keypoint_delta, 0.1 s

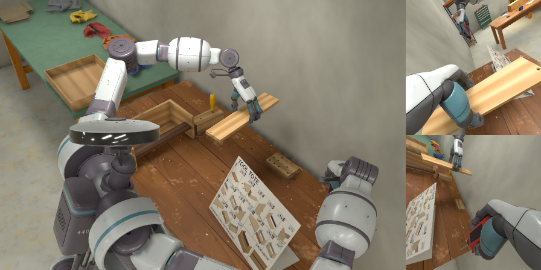R 429 1077 931, 1 100 3, 11 -4 99, 32, tips 0 31 149, 32 77 153, 9 89 155. L 163 1109 1406, 0 100 0, -70 0 72, 78, tips 21 -10 153, 30 -108 155, 6 -108 154. Base. Camera 1500, -1 66 75, 100 1 0

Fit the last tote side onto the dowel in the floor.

R499499500502499516499500485t519544485i498477491m499479493 L499499500511500490490500511t504446488i500536495m500520497 B499533532
